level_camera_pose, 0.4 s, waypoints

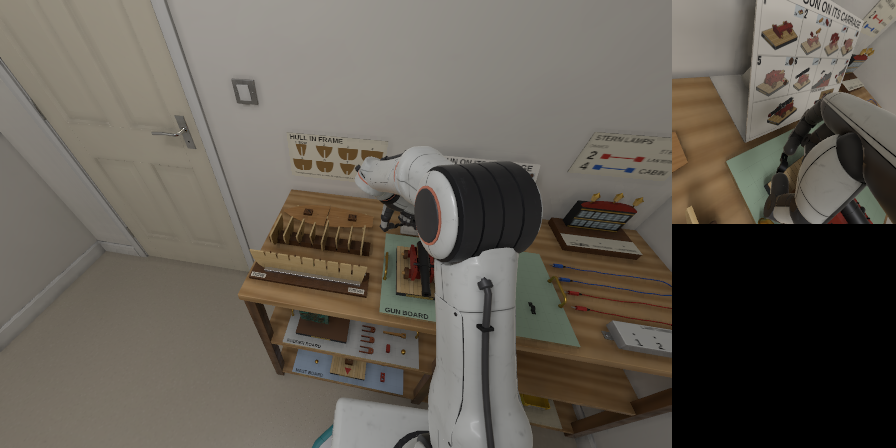R 212 648 654, -1 100 3, 93 0 37, 17, tips 24 40 154, 24 92 156, 9 64 89, -14 60 80, -31 59 73. Base. Camera 1538, 0 70 72, 100 0 0
R553662413499600503593500537017t500500500i500500500m500500500r500500500l500500500 B500500500

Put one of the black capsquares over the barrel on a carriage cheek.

R554650408500600501599500486002t501506498i501494498l501500500
